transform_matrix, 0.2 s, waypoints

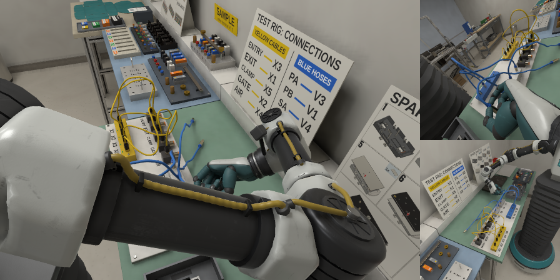R 260 -354 965, -61 61 -50, 77 62 -18, 0, tips 18 36 106, 19 56 108, 7 45 63, -10 43 56, -22 41 51. Base. Camera -151 -354 1480, 77 -4 -64, -5 -100 0
matrix: -0.202 0.766 -0.611 0.260 0.491 0.619 0.613 -0.354 0.847 -0.176 -0.501 0.965; gripper: 0.000; thumb: 0.018 0.036 0.106; index: 0.019 0.056 0.108; middle: 0.007 0.045 0.063; ring: -0.010 0.043 0.056; little: -0.022 0.041 0.051
base: 0.000 0.000 0.000

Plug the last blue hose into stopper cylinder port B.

matrix: -0.300 0.781 -0.548 0.255 0.364 0.624 0.691 -0.330 0.881 0.008 -0.472 0.949; thumb: 0.020 0.052 0.096; index: 0.023 0.040 0.096; middle: 0.007 0.045 0.062; little: -0.022 0.042 0.050
